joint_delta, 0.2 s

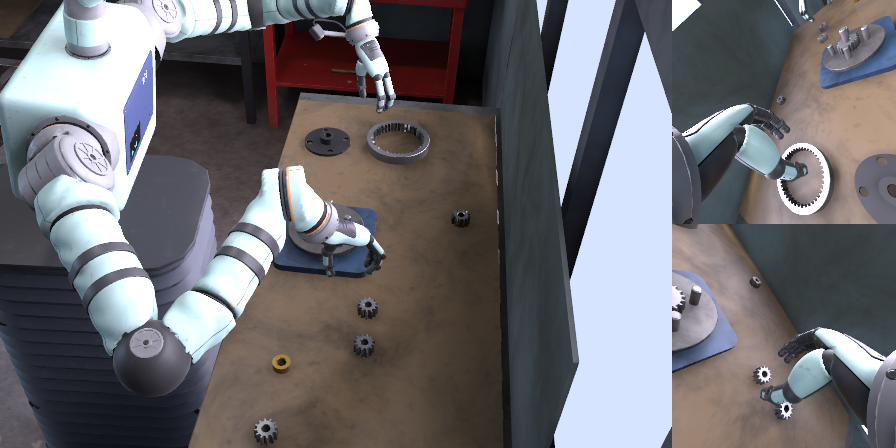R joints 50 67 -36 129 82 -94 80, 465 -200 959, 0 1 -100, 97 25 0, 48, tips 13 9 105, 20 70 105, 5 70 105. L joints 44 62 -17 111 109 -92 21, 492 231 991, 0 0 -100, -63 78 -1, 47, tips 13 -9 105, 20 -69 105, 5 -69 105. Torso joints 231. Camera 483 -1050 1822, -4 74 -67, 100 5 0

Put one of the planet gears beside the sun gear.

R445537524463465548480501t500500500i500500499m500500500 L501500499499500500500501t500501500i500500499m500500500
